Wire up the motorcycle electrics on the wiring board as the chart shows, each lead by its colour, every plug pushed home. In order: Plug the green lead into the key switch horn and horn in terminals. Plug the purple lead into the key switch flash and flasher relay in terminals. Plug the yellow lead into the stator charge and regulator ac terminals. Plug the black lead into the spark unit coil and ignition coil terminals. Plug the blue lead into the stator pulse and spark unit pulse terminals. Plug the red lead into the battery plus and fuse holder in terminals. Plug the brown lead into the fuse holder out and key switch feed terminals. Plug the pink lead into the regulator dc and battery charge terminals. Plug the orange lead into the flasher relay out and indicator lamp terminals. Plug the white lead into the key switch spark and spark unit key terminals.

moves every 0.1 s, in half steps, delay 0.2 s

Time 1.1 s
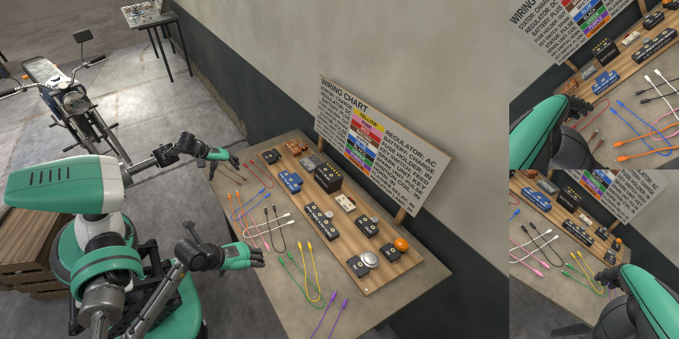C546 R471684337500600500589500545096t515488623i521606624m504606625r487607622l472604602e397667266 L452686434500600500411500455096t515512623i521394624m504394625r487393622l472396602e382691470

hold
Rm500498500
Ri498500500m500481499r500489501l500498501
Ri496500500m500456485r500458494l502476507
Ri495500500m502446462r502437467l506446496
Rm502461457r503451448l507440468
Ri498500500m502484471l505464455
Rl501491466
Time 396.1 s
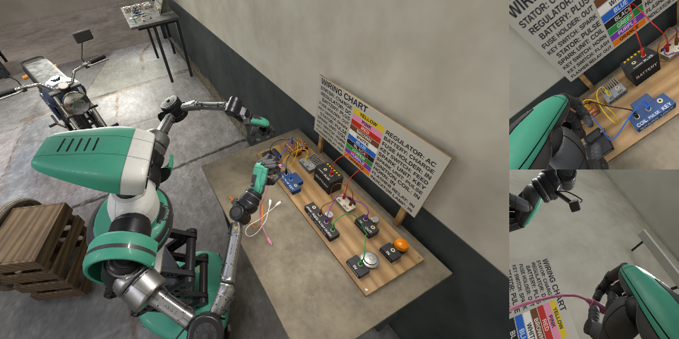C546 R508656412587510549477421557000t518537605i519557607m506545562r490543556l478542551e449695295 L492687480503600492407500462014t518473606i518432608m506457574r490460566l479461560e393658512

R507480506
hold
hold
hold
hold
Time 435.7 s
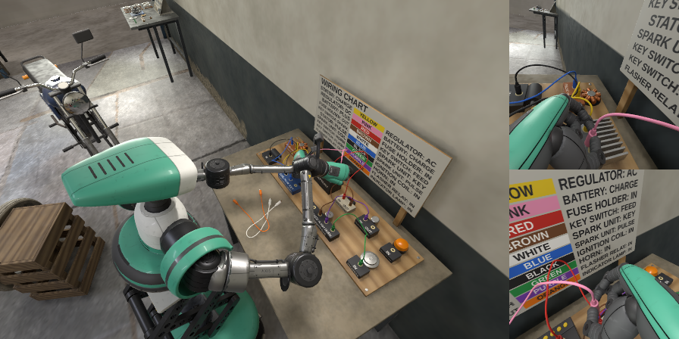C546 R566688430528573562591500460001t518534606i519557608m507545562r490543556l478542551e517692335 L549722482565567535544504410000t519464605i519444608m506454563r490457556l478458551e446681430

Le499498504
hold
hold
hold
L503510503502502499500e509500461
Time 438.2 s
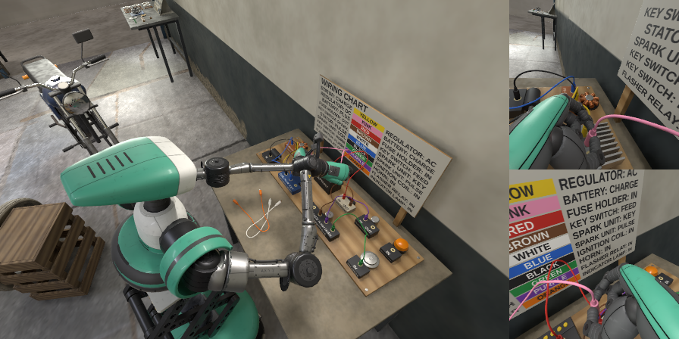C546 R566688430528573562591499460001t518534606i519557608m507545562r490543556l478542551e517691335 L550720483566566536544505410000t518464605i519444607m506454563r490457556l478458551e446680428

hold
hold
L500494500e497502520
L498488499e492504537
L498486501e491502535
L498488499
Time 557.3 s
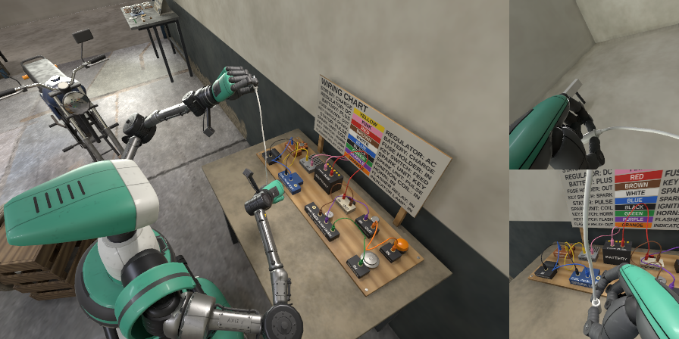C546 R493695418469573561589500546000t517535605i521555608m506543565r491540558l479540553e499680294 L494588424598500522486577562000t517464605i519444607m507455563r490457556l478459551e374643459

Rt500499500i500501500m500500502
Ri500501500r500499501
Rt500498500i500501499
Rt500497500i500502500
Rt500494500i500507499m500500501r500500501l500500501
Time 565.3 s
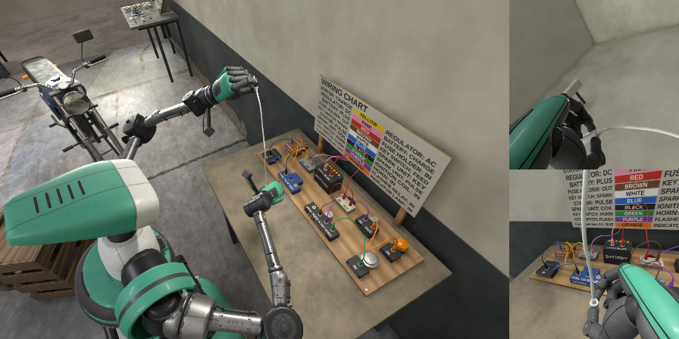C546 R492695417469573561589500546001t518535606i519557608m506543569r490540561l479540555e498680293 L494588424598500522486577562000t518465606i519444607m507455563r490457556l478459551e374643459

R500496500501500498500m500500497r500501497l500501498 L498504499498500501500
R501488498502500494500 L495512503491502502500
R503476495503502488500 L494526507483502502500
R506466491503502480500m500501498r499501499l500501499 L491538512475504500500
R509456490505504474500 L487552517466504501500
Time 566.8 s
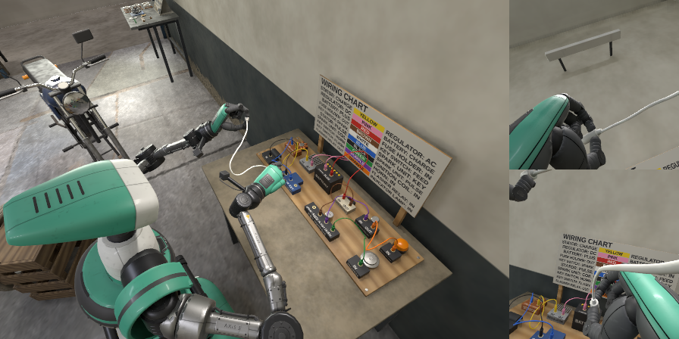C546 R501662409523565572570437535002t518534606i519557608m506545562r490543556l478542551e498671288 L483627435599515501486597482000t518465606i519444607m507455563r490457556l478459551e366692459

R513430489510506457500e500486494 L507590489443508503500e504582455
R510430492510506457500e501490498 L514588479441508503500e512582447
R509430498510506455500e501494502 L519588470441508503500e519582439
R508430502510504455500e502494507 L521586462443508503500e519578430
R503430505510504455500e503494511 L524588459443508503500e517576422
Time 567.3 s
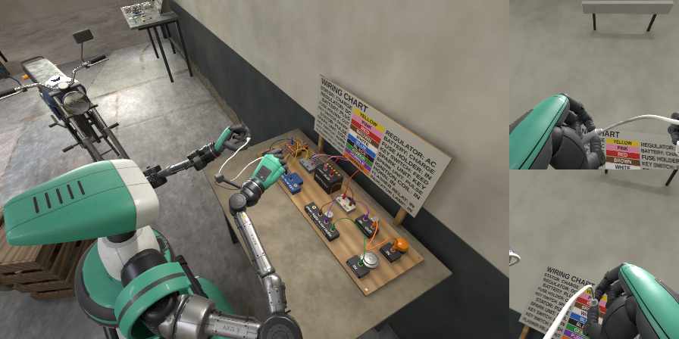C546 R506643407549545575542413525002t518534606i519557608m506545562r490543556l478542551e498668287 L484650433598514487481576438000t518465606i519444607m507455563r490457556l478459551e368713447

R498426506512506456500e504492516 L524586457443508503500e517570415
R495428509512506456500 L527588455443506503500e513564412
R495430511510504455500 L527586455446506502500e511554414
R497430512510504457500 L526580457449506503500e505542419
R499430510510506457500 L524570465454506502500e502532430
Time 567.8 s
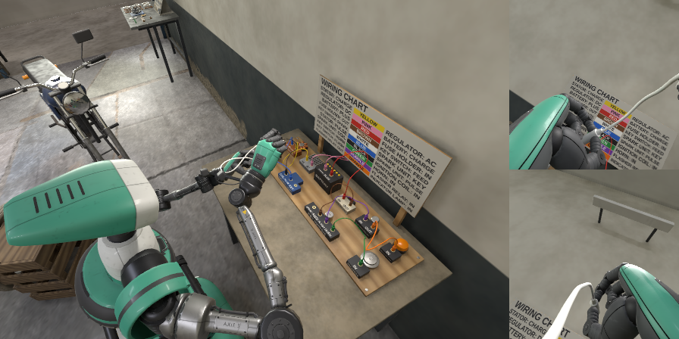C546 R507626408563519575509402516001t518534606i519557608m506545562r490543556l478542551e499666290 L489670423597507476475541412000t519465606i519444607m507455563r490457556l478459551e371727431

R495428511510506455500 L520556470462506502500e501524442
R495430511510504455500 L515546477470504502500e501516459
R494430513510504455500 L510532484479504503500t501484491e499508479
R497430512511504458500 L507520489485502500500e499502496
R495434509509504459500 Le499500502
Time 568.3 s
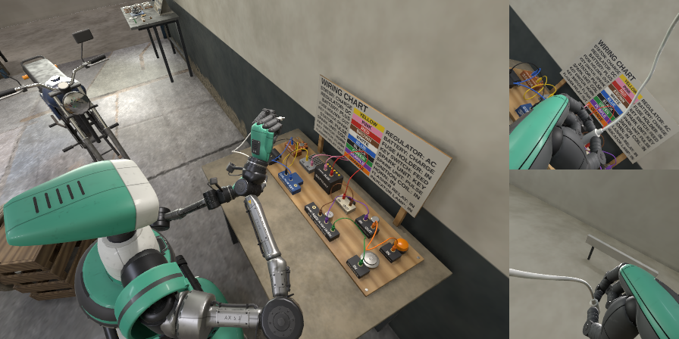C546 R506605411568484572468405508001t518535606i519557608m506545562r490543556l478542551e500664296 L495687414595497470470504405000t519465606i519444607m507455563r490457556l478459551e372736413

R496442507507504465500
R498452506508504471500
R498464506506502477500 L500500500
R500474506505502483500 L500500500
R499482504503500488500
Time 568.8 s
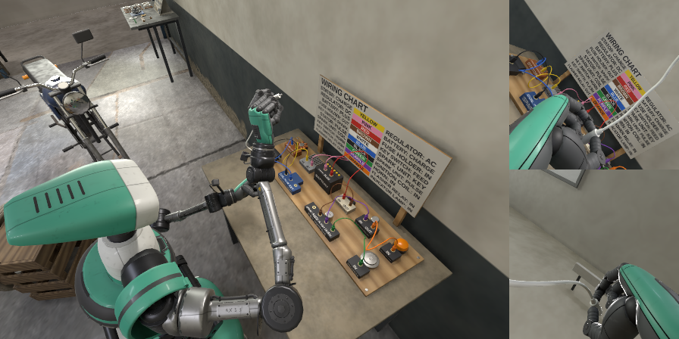C546 R505590413562460567443418504001t518535606i519556608m506545562r490543556l478542551e500662302 L496689413595496470470500405000t518464606i519444607m507455563r490457556l478459551e372736413

hold
hold
hold
hold
Lt500487493i503514491
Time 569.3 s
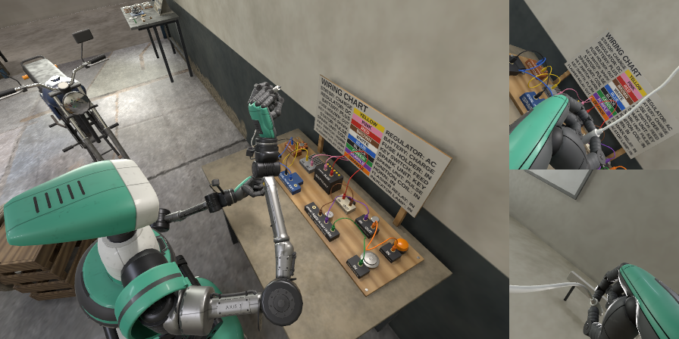C546 R505586414558453566436423502000t518535605i519556608m506545562r490543556l478542551e500662304 L496689413595496470470500405000t518464606i519444607m507455563r490457556l478459551e372736413

Lt500495498i501506497
Lt500501500i500500501
Li500499500
Lt501501499i500498499
Rt503517491i504482487 Lt500502500i500498499
Lt500505501i499495499m500500501r500500501l500500501
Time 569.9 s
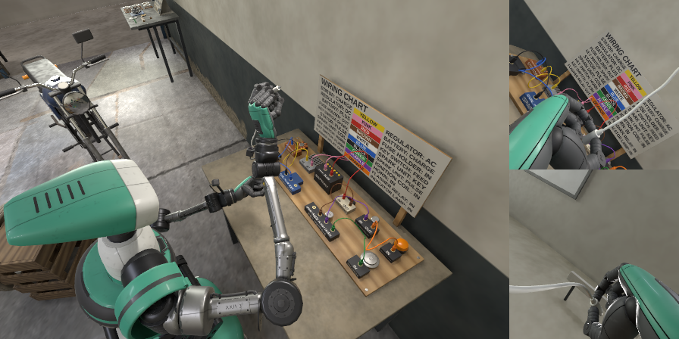C546 R505586414558453566436423502000t518535605i519556608m506545562r490543556l478542551e500662304 L496689413595496470470500405003t518466606i518442608m507455563r490457556l478459551e372736413

Lt499509501i499491500m500501505r500502504
Lt499505501i499493501m500502507r500503505l501502505
Lt499502499m500502508r500502506l501501503
Lm500500506l501502504
Ll501502503
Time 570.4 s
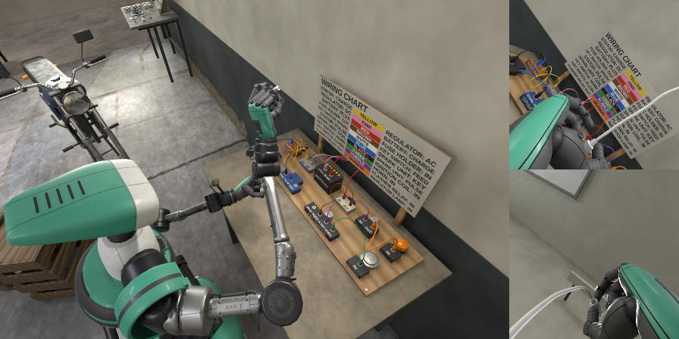C546 R505586414558453566436423502000t518535606i519556608m506545562r490543556l478542551e500662304 L496689413595496470470500405015t517474607i517433607m507457569r490460560l478460554e372736413

Lm500499502r500500502
L493500502r500500502l500500502
L484500504r500500502
L479500507502500507500r500500502
L479498507505500514500l500499501
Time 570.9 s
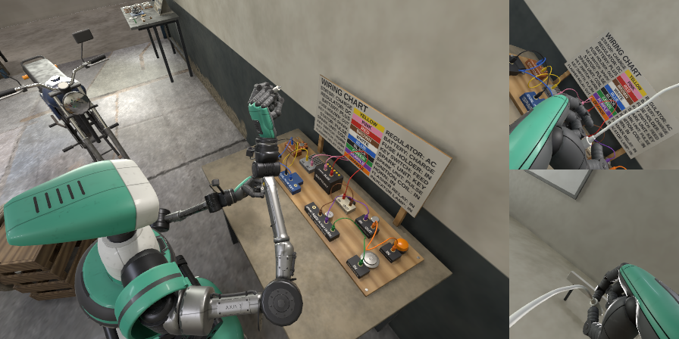C546 R505586414559453566436423502000t518535606i519556608m506545562r490543556l478542551e500662304 L495689413595496470470500405015t517474606i517433608m507456574r490460565l479462559e370736414

L483496508507500521500
L488498505509500527500
L489498503511500534500
L487498501512500539500
L487500503513500543500e544466543
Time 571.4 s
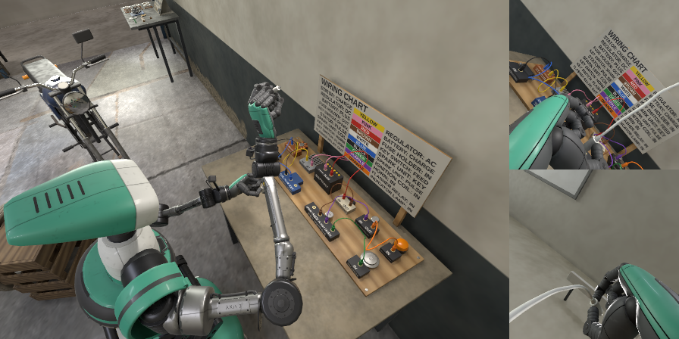C546 R505586414558453566436423502000t518535606i519556608m506545562r490543556l478542551e500662304 L491689415594513470470500405015t517474606i517433608m507456574r490460566l479461560e372732422

L489500503516500548500
L488500505516500550500
L489500503516502550500
L489500503513502543500
L491500502511500536500
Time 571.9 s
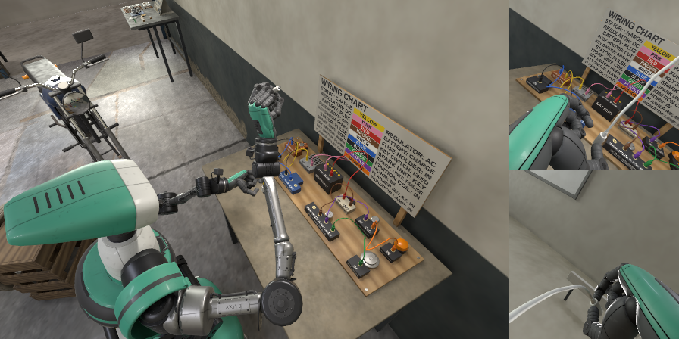C546 R505586414559453566436423503000t518535606i519556608m506545562r490543556l478542551e500662304 L488691416584548474470500405015t517474606i517433608m507456574r490460566l479461560e382726429

L494500500509500527500
L496498501507500519500
L498500499503500511500
hold
hold
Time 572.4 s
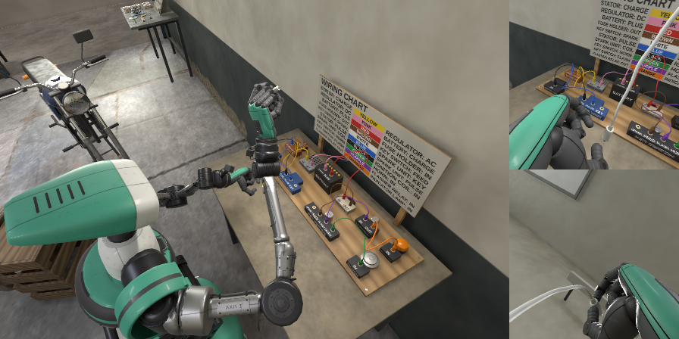C546 R505586414559453566436423502000t518535606i519556608m506545562r490543556l478542551e500662304 L485692416566572479470500405015t517474606i517433608m507456574r490460566l479461560e393718432

hold
hold
L513502499498500506500e514488504
L526506497497500512500e527474509
Rt503516492i504482486 L532508496496500515500e533466509
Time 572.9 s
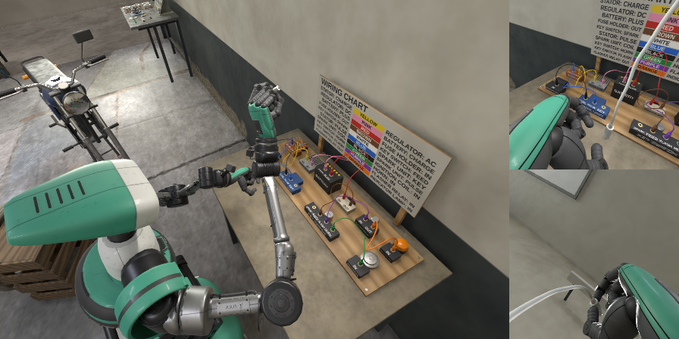C546 R505586414558453566436423502000t518535606i519556608m506545562r490543556l478542551e500662304 L486692416564574479470499405015t517474606i517433608m507456574r490460566l479461560e394717432

L530508498496500515500e529468506
L523504498497500512500e523474506
L515504498498500508500e514480508
L507502498e507488506
hold
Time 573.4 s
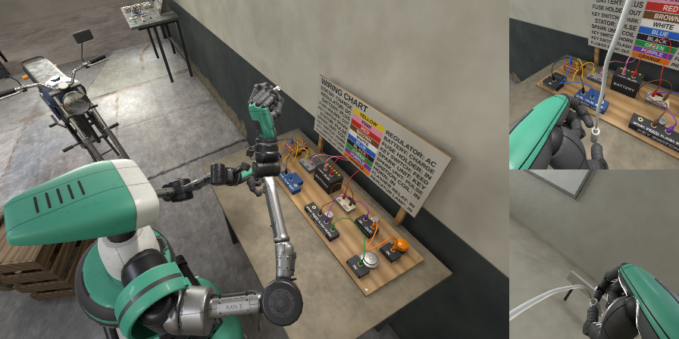C546 R505587414559453566436423503000t518535606i519556608m506545562r490543556l478542551e500662304 L492695415555580476470492405015t517474606i517433608m507456574r490460566l479461560e401710434

hold
hold
hold
hold
hold
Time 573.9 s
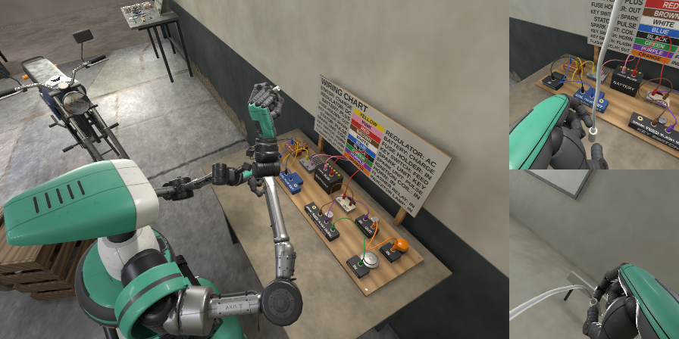C546 R505586414558453566436423502000t518535606i519556608m506545562r490543556l478542551e500662304 L493695415555580476470492405015t517474606i517433608m507456574r490460566l479461560e401709434

hold
L501498502499500496500
L501498502500500494500
L501500504502500492500
hold
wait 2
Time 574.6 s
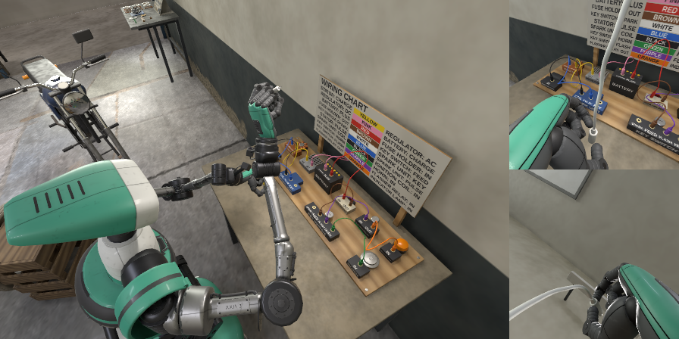C546 R505586414558453566436423502000t518535606i519556608m506545562r490543556l478542551e500662304 L493694416558578476470493405015t517474606i517433608m507456574r490460566l479461560e400710435

hold
L500498500
L500496500
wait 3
Lt500495500i500505500
L501498498
Li501505500
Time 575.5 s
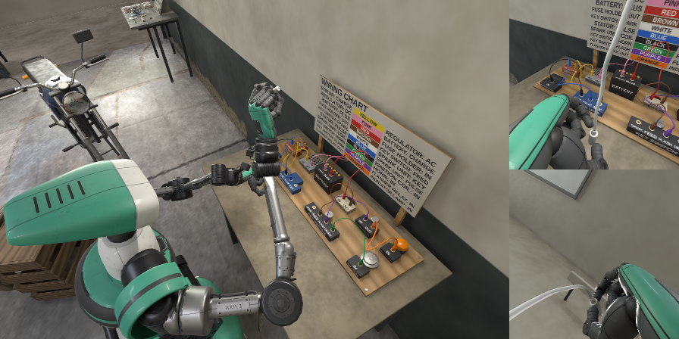C546 R505586414558453566436423502000t518535606i519556608m506545562r490543556l478542551e500662304 L493694416558578477470494405014t517474606i517433608m507456574r490460566l479461560e399710435

Li501505500
Lt500499500i500505500
Lt500498500i500505500
Lt500497500i500505500
Lt501496500i501505500
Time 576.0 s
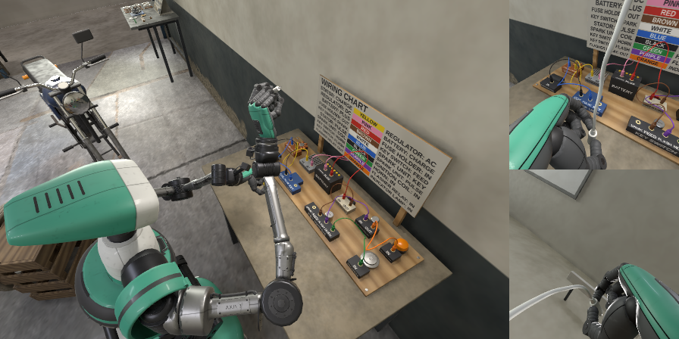C546 R505586414558453566436423502000t518535606i519556608m506545562r490543556l478542551e500662304 L493694416558578477470494405005t517468606i518441608m507456574r490460566l479461560e400710435

Lt501497499i501503498r500500499
Lt501490495i502510493m500500498r500500497l500500498
Lt502484490i503515488m500500497l501500497
Lt502483490i504516489m500500497r500500497
Lt502482490i504518488m500500497r500500497l501499497
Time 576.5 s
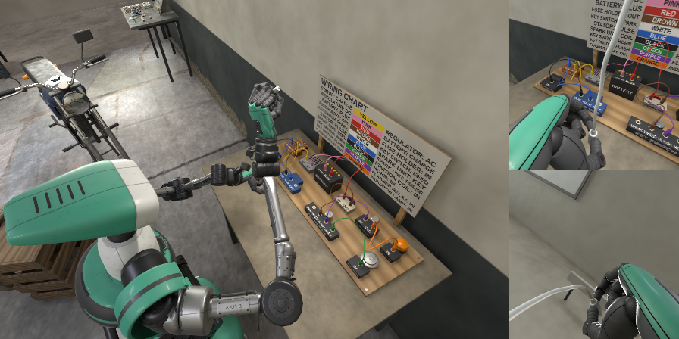C546 R505586414558453566436423502000t518535606i519556608m506545562r490543556l478542551e500662304 L493694416558578477470494405001t518466606i518444608m507456573r490460565l478461559e400710435

L500500500t502483492i504518489m500500497r500500497
Lm500500497r500500497l500500498
Lt503483491m500500497r500500497l500500498
hold
Lm500500497r500499498l500499498
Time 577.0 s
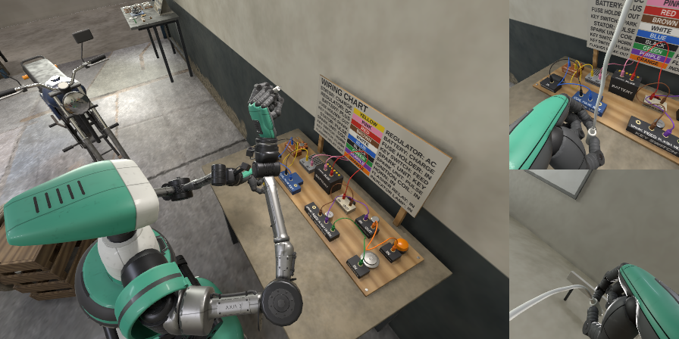C546 R505586414558453566436423502000t519535606i519556608m506545562r490543556l478542551e500662304 L493694416558578477470494405000t517464605i519445608m507456568r490460560l479460555e400710435

hold
Lm500500497l500499498
Lm500499498r499499499
Lt502487493i503514491
Lt501495498i501505497m500500501r501500500l500500501
Lt500501500i500500501r501501501
Lt500501500i500499500
Lt500502499i500499499
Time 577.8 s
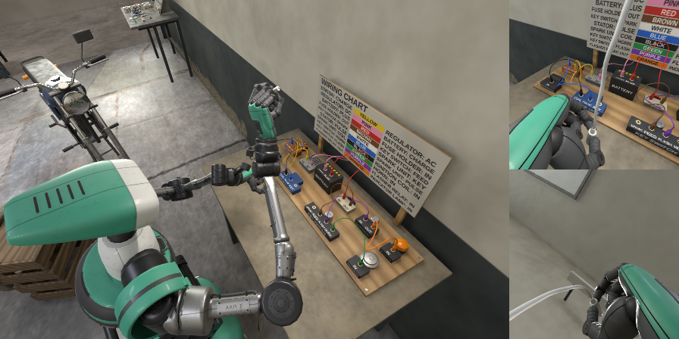C546 R505586414558453566436423502000t519535606i519556608m506545562r490543556l478542551e500662304 L493694416558578477470494405000t517465605i519444608m507455563r490459557l478459551e400710435

Lt500502500i500499499
Lt500506500i499494499m500501502r500500501l500501501
Lt500508502i499491499m500501505r499500503l500500502
Lt500504501i499494500m500500506r499501504l501502505
Lt500499500m499500506l500501503
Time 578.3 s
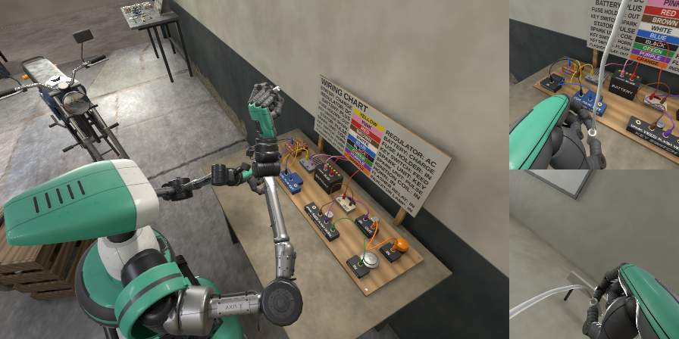C546 R505586414558453566436423502000t519535606i519556608m506545562r490543556l478542551e500662304 L493694416558578477470494405006t517469605i518440608m507456564r491460558l478459553e400710435

Lt500498500m499500505r500499504l500500503
Rt501516493i504482485 Lr500499504l500500502
Lm500500502
hold
Ll501500501
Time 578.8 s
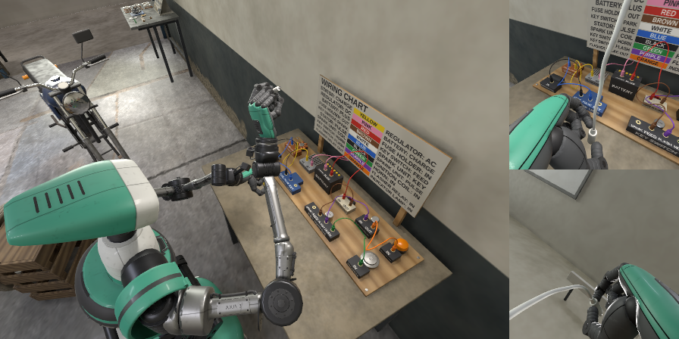C546 R505586414558453566436423502000t518535606i519556608m506545562r490543556l478542551e500662304 L493694416558578477470494405012t517472607i517434608m506457573r490460565l478460558e400710435

hold
hold
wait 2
Lt500495500i501505500
L500498500
Li500505500
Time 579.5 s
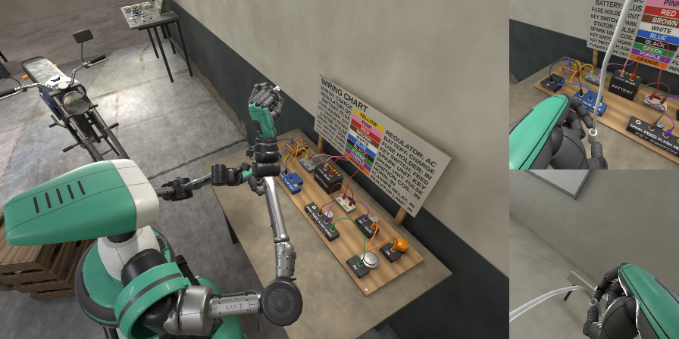C546 R505586414558453566436423502000t518535606i519556607m506545562r490543556l478542551e500662304 L493694416558578477470494405011t517472607i517434608m506457574r490460566l479460559e400710435

Li500505500
Lt500499500i500505500
Lt500498500i501506500
Lt501499498i501503498
Lt501491495i502509494m500500498r500500498l500500499
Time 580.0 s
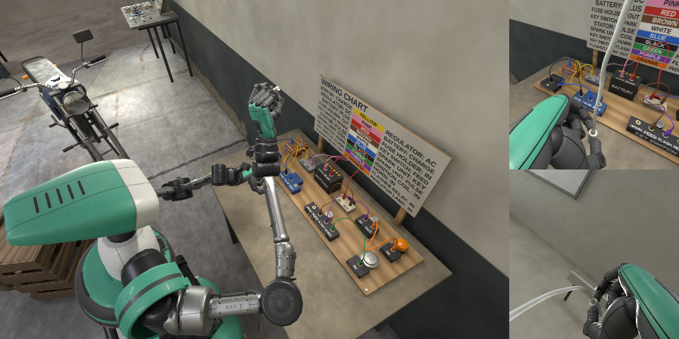C546 R505586414558453566436423502000t518535606i519556607m506545562r490543556l478542551e500662304 L493694416558578477470494405002t517467607i518442609m506457574r490460566l479460559e400710435

Lt502484490i503514489m500500497r500500497l500500497
Lt502483490i503516489m500500497r500500497
Lt502483491i503517489m500500497r500500497l501500498
Lt502484492m500500497r500500497l501499498
L498498499i503517490m500500497r500500497l500499498
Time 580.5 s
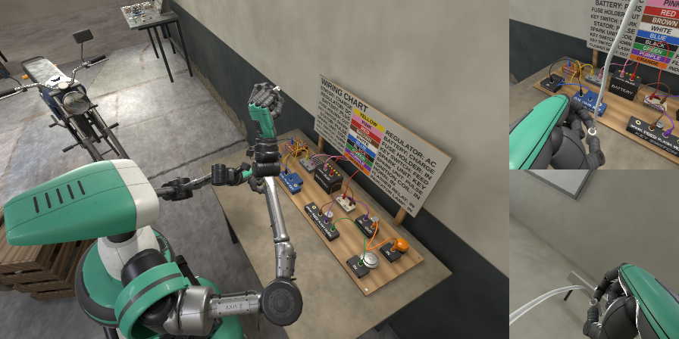C546 R505586414558453566436423502000t518535606i519556607m506545562r490543556l478542551e500662304 L493694416558578477470494405000t518464604i519444607m506457570r490460562l479460556e400710435

Lm500500497r500500497l500500498
Lt502488494i502513492m500500497r500499497l500500498
Lt502492497i502509495m500500497l500499498
L501500498t502494498i501508496m500500497r500499498l500499498
Lm500499498r500499498l500499498
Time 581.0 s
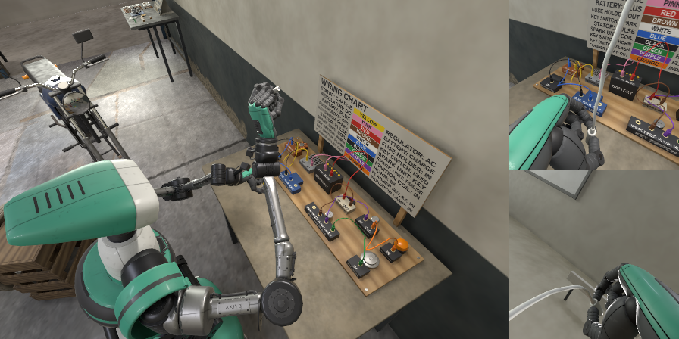C546 R505586414558453566436423502000t518535606i519556607m506545562r490543556l478542551e500662304 L493694416558578477470494405000t517464605i520444608m506456565r490459558l479459553e400710435

Li500508495m500499498
L498500499
Lt501492497r499498499
hold
Lt501491496i502509494
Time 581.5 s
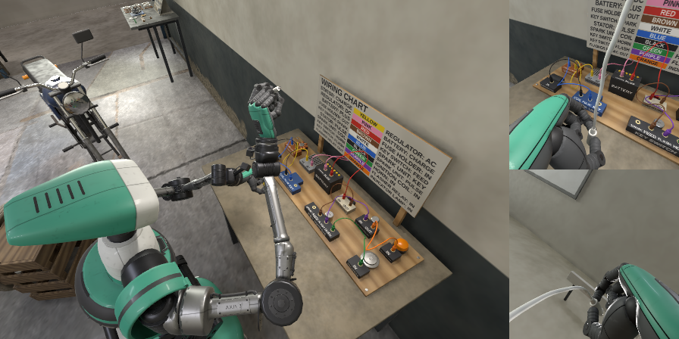C546 R505586414558453566436423502000t518535606i519556607m506545562r490543556l478542551e500662304 L493694416558578477470494405000t518465606i519444608m506455562r490458556l478458551e400710435

hold
Lt501492496
Lt501496499i501504498
Rt503516492 Lt500501500i500500501
Li500499500
Lt500502500i500499500
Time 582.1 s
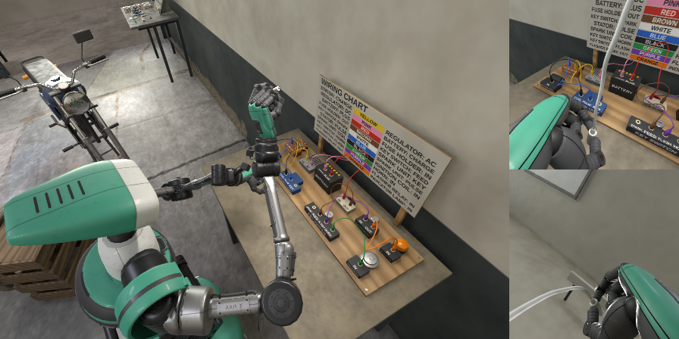C546 R505586414558453566436423502000t518535606i519556607m506545562r490543556l478542551e500662304 L493694416558578477470494405001t518466606i519444608m506455562r490457556l478458551e400710435

Lt500502500i500498499
Lt500504500i499496499
Lt500506500i499492499m500501505r500502504l500502504
Lt500504500m500502507l500501503
Lt500501500m500502507r500502507l501502506
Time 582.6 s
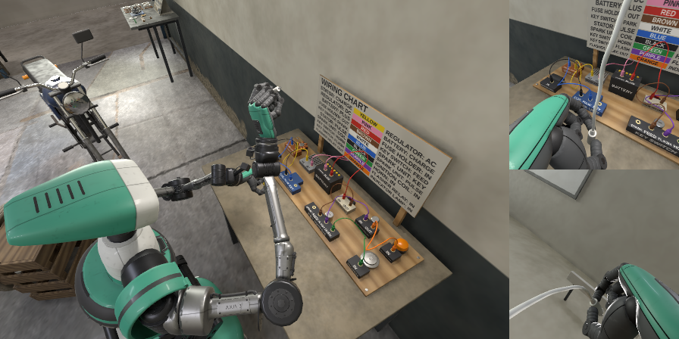C546 R505586414558453566436423502001t518535606i519555607m506545562r490543556l478542551e500662304 L493694416558578477470494405009t518471606i518438608m506456564r490457557l478459552e400710435

Li500499500m500500506r500500504l501500503
Lm500499505r500500504l500500503
Ll500500502
L500498500r500500502
L498496501
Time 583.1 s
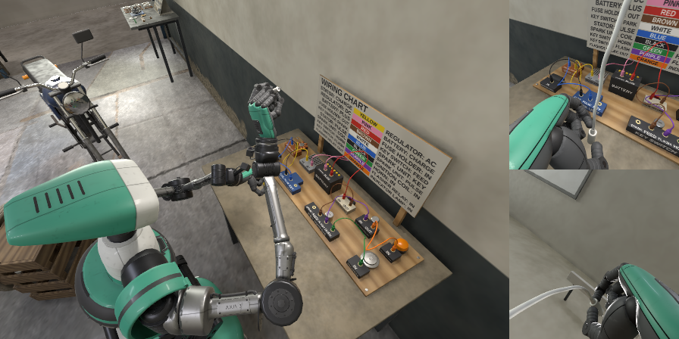C546 R505586414558453566436423502001t519535606i519555607m506545562r490543556l478542551e500662304 L493694416558578477470494405012t518472606i518434608m506457573r490459564l478460557e400710435

Rt502514494i503485489l500500499 L498494501r500501501l501500501
Rt501509497i502489492m500500499 Lr500501501
Rt501506498i502491494 L498498499
hold
Rm500500501
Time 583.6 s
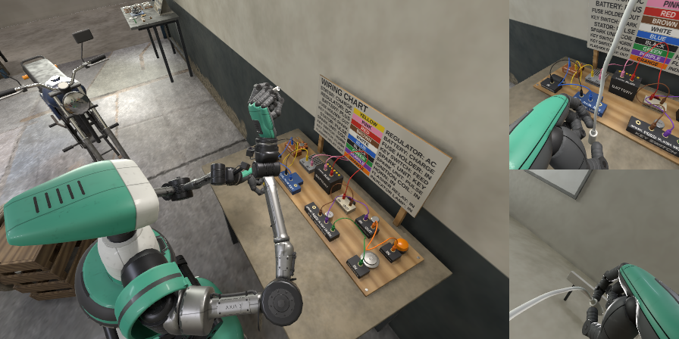C546 R505586414558453566436423502001t519534607i521555607m506545562r490543556l478542550e500662304 L493693416558578477470494405012t518472606i518434608m506457574r490460566l479460559e400710435

Rt501508497
hold
hold
hold
L499498498502500492500
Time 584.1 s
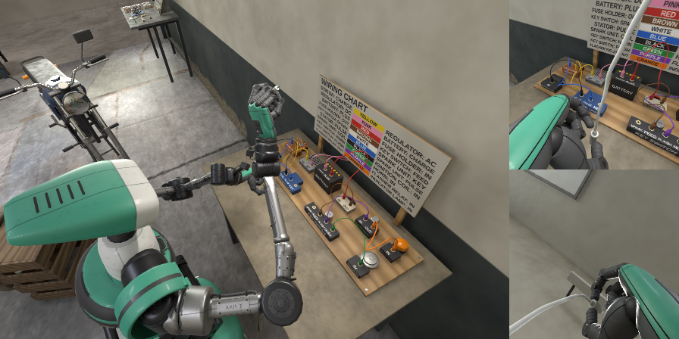C546 R505586414558453566436423502001t518533607i522555606m506545563r490543556l478542550e500662304 L493693416558578477470494405012t518472606i518434608m506457574r490460566l479460559e400710435

L499498498504500486500
Rt502509496i498492496 L499500498506500487500
L499500498505498491500
hold
Ri501493497 L500500500501500498500
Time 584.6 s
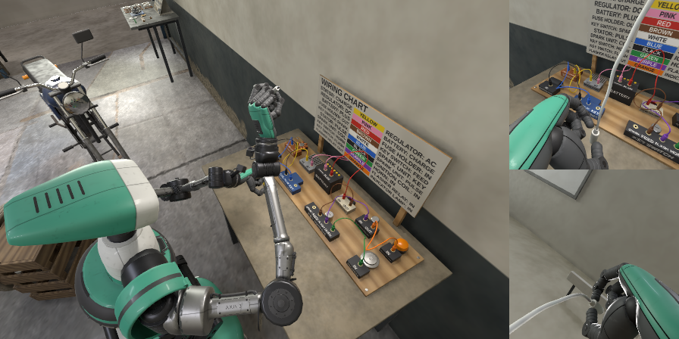C546 R505586414558453566436423502002t519533607i519555606m506545563r490543556l478542550e500662304 L493693415564574479470499405012t518472606i518434608m506457574r490460566l479460559e397712435

hold
hold
hold
hold
hold
